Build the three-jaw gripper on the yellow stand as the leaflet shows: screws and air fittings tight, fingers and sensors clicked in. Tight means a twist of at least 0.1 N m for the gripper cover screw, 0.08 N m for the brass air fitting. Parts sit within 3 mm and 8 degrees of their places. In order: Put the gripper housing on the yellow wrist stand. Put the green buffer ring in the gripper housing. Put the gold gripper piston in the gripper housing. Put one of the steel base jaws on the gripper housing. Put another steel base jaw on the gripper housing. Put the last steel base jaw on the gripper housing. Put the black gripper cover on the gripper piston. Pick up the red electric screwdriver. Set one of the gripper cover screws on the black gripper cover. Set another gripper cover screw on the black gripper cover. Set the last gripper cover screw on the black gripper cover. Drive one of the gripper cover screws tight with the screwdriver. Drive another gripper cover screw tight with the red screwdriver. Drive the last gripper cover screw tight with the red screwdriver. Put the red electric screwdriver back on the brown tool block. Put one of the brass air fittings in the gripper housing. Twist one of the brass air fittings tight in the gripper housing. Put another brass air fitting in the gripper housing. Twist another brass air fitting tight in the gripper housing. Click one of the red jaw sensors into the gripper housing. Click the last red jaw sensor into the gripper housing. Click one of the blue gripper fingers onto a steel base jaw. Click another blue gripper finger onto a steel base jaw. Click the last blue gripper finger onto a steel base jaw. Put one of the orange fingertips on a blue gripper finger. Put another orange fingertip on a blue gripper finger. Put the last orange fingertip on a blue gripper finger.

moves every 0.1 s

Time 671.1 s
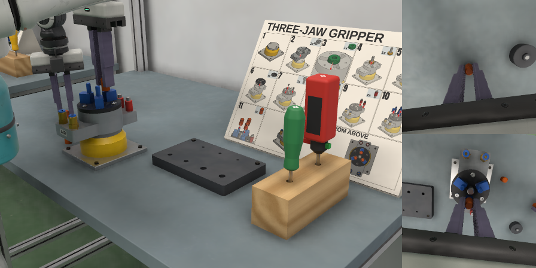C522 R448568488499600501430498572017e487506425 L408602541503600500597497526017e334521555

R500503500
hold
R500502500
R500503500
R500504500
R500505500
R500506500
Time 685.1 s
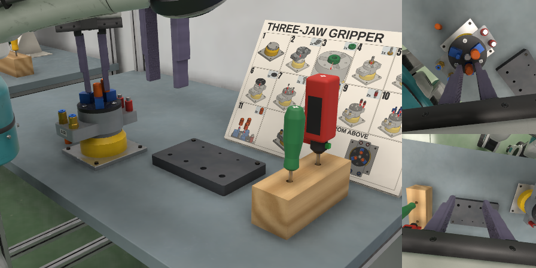C522 R487552430499600501430498572060e499504359 L447567480503600500597497526027e410506545

L499498500
L500494501
L501489501
L501485501
L500481500
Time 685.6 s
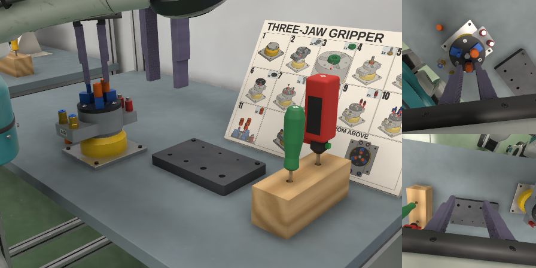C522 R487552430499600501430498572060e499504359 L447561480504600500596497526027e410504545

L499482500
L499489501
L499494501
L498494502
L495492504500499500500
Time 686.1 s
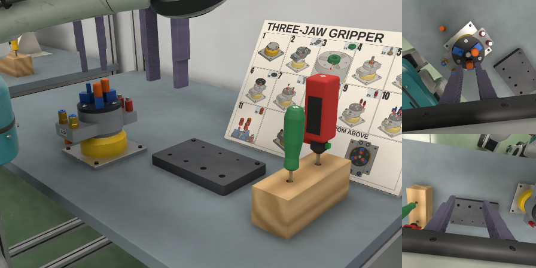C522 R487552430499600501430498572060e499504359 L446556481503600500596497526027e409501545

L492493506500498500500
L489495508500494500500
L485497511500489500500
L482499512500486500500
L481501512500484501500
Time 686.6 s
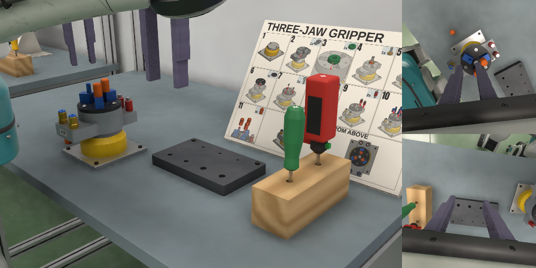C522 R487552430499600501430498572060e499504359 L438554487504600501590496543027e402500549

L481502513501483501506
L481503514501484501500
L482504514500484501500
L482505513500484500500e476499509
L482506513500484500500
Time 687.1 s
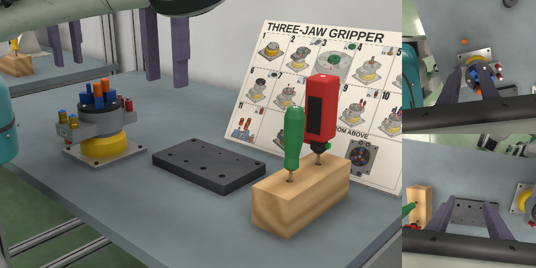C522 R487552430499600501430498572060e499504359 L428556494503600502573496569033e390501555

L484508512501484501500
L486512511500484501500
L487516510500484501500
L489520509500483501500
L493521507501484500500
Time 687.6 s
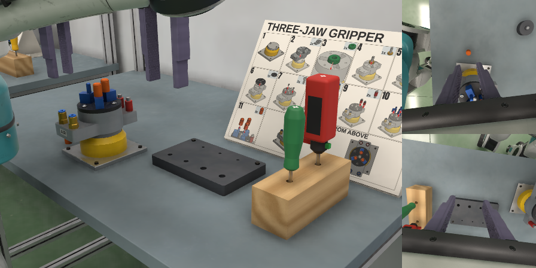C522 R487552430499600501430498572060e499504359 L421564500501600503548497588033e379505559

L495521505501484500500
L497521503500484500500
L498522501500486500500
L499522501500491500500
L500522500500496500500
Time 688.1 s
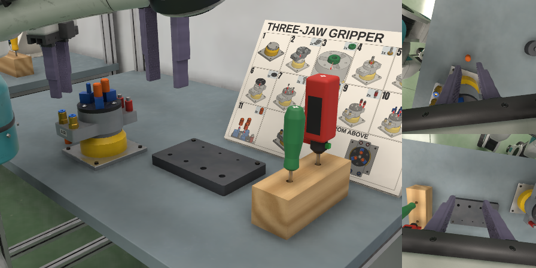C522 R487552430499600501430498572060e499504359 L419576502500600504526496596033e377510560

L500522500
L500522500
L500522500e501508500
L500521500
L501519500
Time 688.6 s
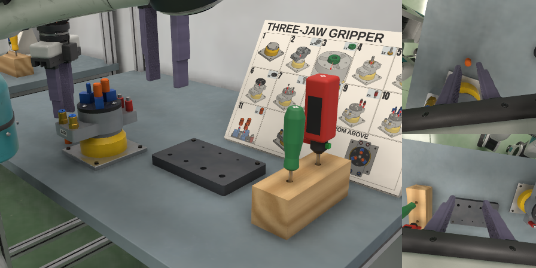C522 R487552430499600501430498572060e499504359 L419588502500600504526496597033e377516560

L501516499
L501512500
L500508500
L500505501
L500503500
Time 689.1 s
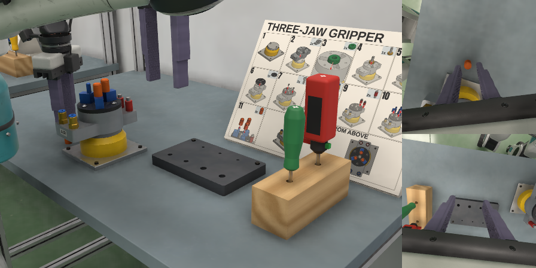C522 R487552430499600501430498572060e499504359 L420593502500600504526496597033e378519560

hold
hold
L501501500
L501503500
L500506499
L500507499499500501500
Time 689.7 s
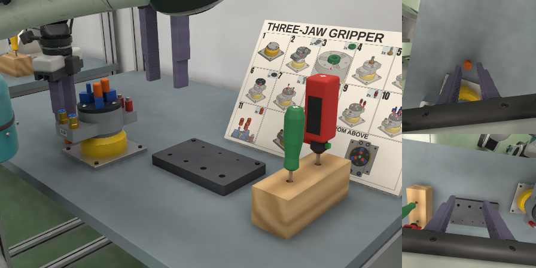C522 R487552430499600501430498572060e499504359 L420595501500600504526496597033e378520560

L500507499
L499508499499500501500
L499508500
L500508500
L500508500
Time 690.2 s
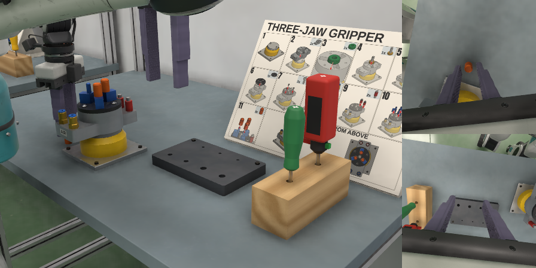C522 R487552430499600501430498572060e499504359 L420599501498600502526498597033e378523560

L500508500
L500507500
L500504500
hold
L500501500
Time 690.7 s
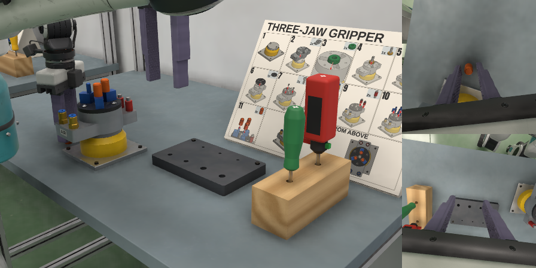C522 R487552430499600501430498572060e499504359 L420602501499600502526498597033e378524560

L500500500500500500467
L500500500
hold
hold
hold
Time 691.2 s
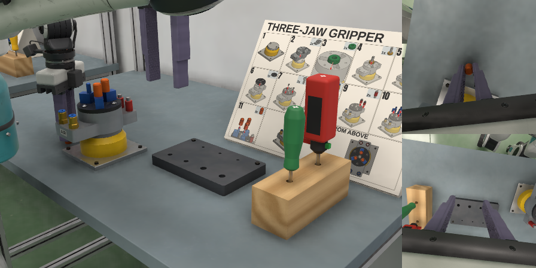C522 R487552430499600501430498572060e499504359 L420602501498600502526498597017e378524560

hold
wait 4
L500498500
L500496501
L500493501
L500490500
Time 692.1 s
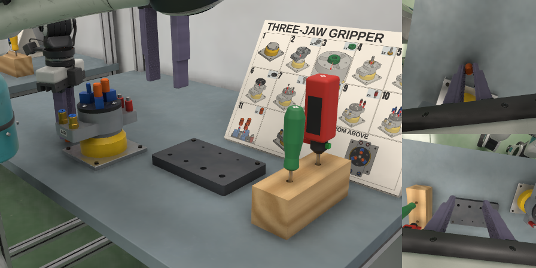C522 R487552430499600501430498572060e499504359 L420601501499600502526498597017e378523560

L500485499
L501481498
L501478498e502486501
L501477499
L501475499
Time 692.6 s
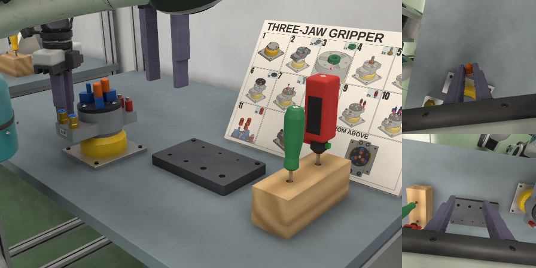C522 R487552430499600501430498572060e499503359 L420590501499600502526498597017e378517560

L500475498
L501475498
L503476499
L504477499
L503477499
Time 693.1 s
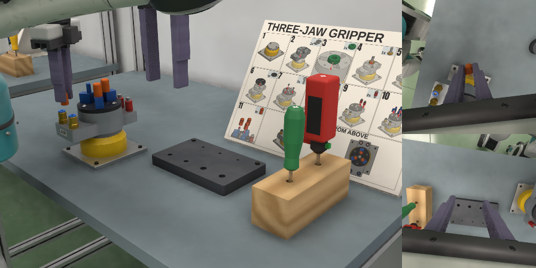C522 R487552430499600501430498572060e499504359 L421576500499600502526498597017e380511560

L503476500
L503476500
L503476499e501485497
L503476498
L505476497
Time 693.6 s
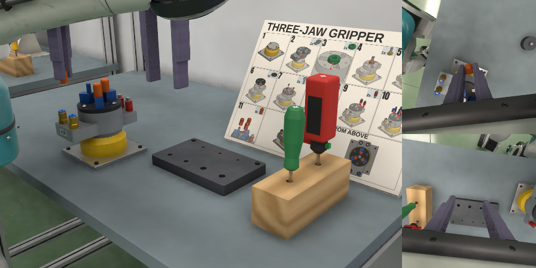C522 R487552430499600501430498572060e499505359 L423563499499600502526498597017e381504558

L507477495
L511482493
L515487490
L517492488
L519496488
